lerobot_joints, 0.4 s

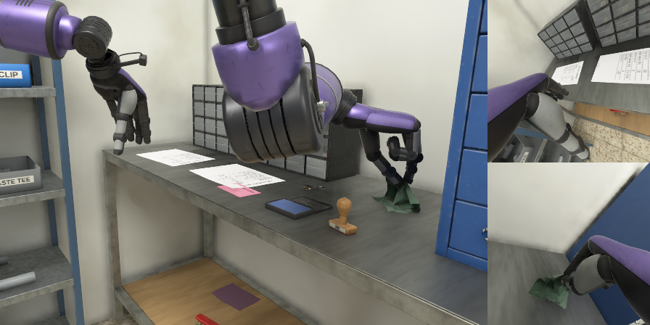R joints 10 15 8 86 -43 -85 77, 645 -812 960, 0 -35 -94, 4 -93 35, 0, tips 27 72 216, 29 96 218, 12 79 110, -17 75 98, -39 74 89. L joints 62 14 -91 88 25 -75 85, 764 -24 1009, 0 0 -100, -100 0 0, 168, tips 26 19 216, 37 -182 218, 7 -183 219, -22 -184 213, -49 -181 180. Torso joints 793. Camera -349 -502 1207, 97 11 -22, 11 -99 1
{"right_j1.pos": 10.1, "right_j2.pos": 14.8, "right_j3.pos": 8.2, "right_j4.pos": 86.2, "right_j5.pos": -43.2, "right_j6.pos": -84.9, "right_j7.pos": 77.1, "right_grip.pos": 0, "right_thumb_x.pos": 26.8, "right_thumb_y.pos": 71.7, "right_thumb_z.pos": 215.6, "right_index_x.pos": 28.5, "right_index_y.pos": 96.4, "right_index_z.pos": 217.7, "right_middle_x.pos": 11.7, "right_middle_y.pos": 79.2, "right_middle_z.pos": 109.9, "right_ring_x.pos": -17.3, "right_ring_y.pos": 74.8, "right_ring_z.pos": 97.8, "right_little_x.pos": -38.5, "right_little_y.pos": 73.7, "right_little_z.pos": 89.1, "left_j1.pos": 62.4, "left_j2.pos": 13.6, "left_j3.pos": -91.5, "left_j4.pos": 87.7, "left_j5.pos": 25.2, "left_j6.pos": -74.9, "left_j7.pos": 84.7, "left_grip.pos": 100, "left_thumb_x.pos": 26.4, "left_thumb_y.pos": 18.6, "left_thumb_z.pos": 216.2, "left_index_x.pos": 36.8, "left_index_y.pos": -182.5, "left_index_z.pos": 218.3, "left_middle_x.pos": 7.0, "left_middle_y.pos": -183.1, "left_middle_z.pos": 219.2, "left_ring_x.pos": -21.9, "left_ring_y.pos": -183.9, "left_ring_z.pos": 212.8, "left_little_x.pos": -49.0, "left_little_y.pos": -180.8, "left_little_z.pos": 180.0, "t1.pos": 793.4}

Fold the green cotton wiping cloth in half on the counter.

{"right_j1.pos": 11.7, "right_j2.pos": 16.2, "right_j3.pos": 13.2, "right_j4.pos": 84.8, "right_j5.pos": -32.9, "right_j6.pos": -83.2, "right_j7.pos": 70.6, "right_grip.pos": 0, "right_thumb_x.pos": 28.0, "right_thumb_y.pos": 86.6, "right_thumb_z.pos": 210.4, "right_index_x.pos": 31.0, "right_index_y.pos": 80.9, "right_index_z.pos": 212.0, "right_middle_x.pos": 11.6, "right_middle_y.pos": 79.3, "right_middle_z.pos": 110.0, "right_ring_x.pos": -17.5, "right_ring_y.pos": 74.5, "right_ring_z.pos": 97.7, "right_little_x.pos": -37.5, "right_little_y.pos": 72.9, "right_little_z.pos": 89.4, "left_j1.pos": 62.4, "left_j2.pos": 13.6, "left_j3.pos": -91.5, "left_j4.pos": 87.7, "left_j5.pos": 25.2, "left_j6.pos": -74.9, "left_j7.pos": 84.7, "left_grip.pos": 100, "left_thumb_x.pos": 26.4, "left_thumb_y.pos": 18.6, "left_thumb_z.pos": 216.2, "left_index_x.pos": 36.8, "left_index_y.pos": -182.5, "left_index_z.pos": 218.3, "left_middle_x.pos": 7.0, "left_middle_y.pos": -183.1, "left_middle_z.pos": 219.2, "left_ring_x.pos": -21.9, "left_ring_y.pos": -183.9, "left_ring_z.pos": 212.8, "left_little_x.pos": -49.0, "left_little_y.pos": -180.8, "left_little_z.pos": 180.0, "t1.pos": 793.4}
